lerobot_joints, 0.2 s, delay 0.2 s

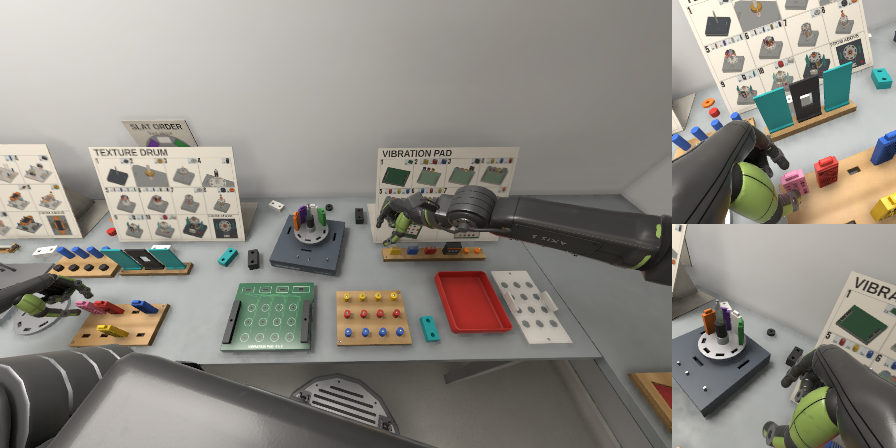R joints 92 38 -105 107 -111 35 -116, 479 -6 164, -17 38 -91, 91 42 0, 28, tips 15 17 124, 15 77 125, 6 43 74, -10 40 66, -21 39 59. L joints 111 127 -118 68 -54 62 133, 152 674 75, 11 -36 -93, -96 -29 0, 14, tips 15 -27 124, 15 -67 125, 7 -44 74, -10 -40 66, -21 -39 59. Torso joints 442. Base. Camera 97 22 609, 64 16 -75, 25 -97 0
{"right_j1.pos": 91.8, "right_j2.pos": 37.7, "right_j3.pos": -104.7, "right_j4.pos": 106.7, "right_j5.pos": -110.9, "right_j6.pos": 35.2, "right_j7.pos": -116.2, "right_grip.pos": 29, "right_thumb_x.pos": 15.3, "right_thumb_y.pos": 17.0, "right_thumb_z.pos": 124.1, "right_index_x.pos": 14.8, "right_index_y.pos": 76.6, "right_index_z.pos": 125.5, "right_middle_x.pos": 6.0, "right_middle_y.pos": 43.3, "right_middle_z.pos": 74.0, "right_ring_x.pos": -10.0, "right_ring_y.pos": 40.0, "right_ring_z.pos": 65.9, "right_little_x.pos": -20.9, "right_little_y.pos": 38.7, "right_little_z.pos": 59.4, "left_j1.pos": 110.5, "left_j2.pos": 126.7, "left_j3.pos": -118.2, "left_j4.pos": 68.1, "left_j5.pos": -53.9, "left_j6.pos": 61.7, "left_j7.pos": 132.8, "left_grip.pos": 14, "left_thumb_x.pos": 15.1, "left_thumb_y.pos": -26.7, "left_thumb_z.pos": 124.1, "left_index_x.pos": 15.2, "left_index_y.pos": -67.3, "left_index_z.pos": 125.3, "left_middle_x.pos": 6.7, "left_middle_y.pos": -43.6, "left_middle_z.pos": 73.8, "left_ring_x.pos": -10.1, "left_ring_y.pos": -40.0, "left_ring_z.pos": 66.0, "left_little_x.pos": -21.4, "left_little_y.pos": -38.8, "left_little_z.pos": 59.5, "t1.pos": 442.3, "forward.pos": 0.0, "left.pos": 0.0, "turn_left.pos": 0.0}

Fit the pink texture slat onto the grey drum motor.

{"right_j1.pos": 91.8, "right_j2.pos": 37.7, "right_j3.pos": -104.7, "right_j4.pos": 106.7, "right_j5.pos": -110.9, "right_j6.pos": 35.2, "right_j7.pos": -116.2, "right_grip.pos": 29, "right_thumb_x.pos": 15.2, "right_thumb_y.pos": 17.1, "right_thumb_z.pos": 124.1, "right_index_x.pos": 15.0, "right_index_y.pos": 76.3, "right_index_z.pos": 124.7, "right_middle_x.pos": 5.9, "right_middle_y.pos": 43.4, "right_middle_z.pos": 73.8, "right_ring_x.pos": -10.1, "right_ring_y.pos": 40.0, "right_ring_z.pos": 66.1, "right_little_x.pos": -20.7, "right_little_y.pos": 38.8, "right_little_z.pos": 59.4, "left_j1.pos": 110.5, "left_j2.pos": 126.5, "left_j3.pos": -118.6, "left_j4.pos": 68.1, "left_j5.pos": -53.9, "left_j6.pos": 61.4, "left_j7.pos": 133.0, "left_grip.pos": 13, "left_thumb_x.pos": 15.1, "left_thumb_y.pos": -29.1, "left_thumb_z.pos": 124.1, "left_index_x.pos": 15.2, "left_index_y.pos": -64.9, "left_index_z.pos": 125.3, "left_middle_x.pos": 6.6, "left_middle_y.pos": -43.7, "left_middle_z.pos": 72.9, "left_ring_x.pos": -10.1, "left_ring_y.pos": -40.2, "left_ring_z.pos": 65.6, "left_little_x.pos": -21.2, "left_little_y.pos": -38.8, "left_little_z.pos": 59.4, "t1.pos": 442.3, "forward.pos": 0.0, "left.pos": 0.0, "turn_left.pos": 0.0}
